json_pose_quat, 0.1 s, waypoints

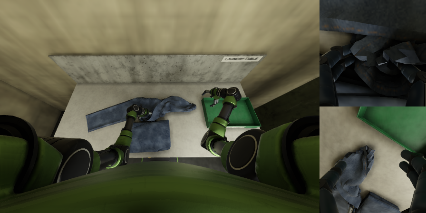R 562 -408 200, 14 10 -99, -80 -57 -17, 99, tips 0 -59 146, 12 58 147, -12 57 147. L 469 136 19, 0 0 -100, 34 -94 0, 68, tips 0 44 145, 12 -42 147, -12 -41 147. Base. Head 0 63. Camera 96 -1 985, 45 0 -89, 0 -100 0
{"right": {"position": [0.562, -0.408, 0.200], "rotation": [0.077, -0.885, 0.458, -0.039], "gripper": 0.099, "thumb": [0.000, -0.059, 0.146], "index": [0.012, 0.058, 0.147], "middle": [-0.012, 0.057, 0.147]}, "left": {"position": [0.469, 0.136, 0.019], "rotation": [0.001, 0.985, 0.174, 0.002], "gripper": 0.068, "thumb": [0.000, 0.044, 0.145], "index": [0.012, -0.042, 0.147], "middle": [-0.012, -0.041, 0.147]}, "base": [0.000, 0.000, 0.000], "head": [0.001, 1.099]}

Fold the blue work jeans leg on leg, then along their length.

{"right": {"middle": [-0.012, 0.058, 0.147]}, "left": {"position": [0.468, 0.137, 0.017], "rotation": [0.001, 0.985, 0.174, -0.001], "gripper": 0.055, "thumb": [0.000, 0.037, 0.145], "index": [0.012, -0.038, 0.147], "middle": [-0.012, -0.039, 0.147]}, "head": [0.008, 1.098]}
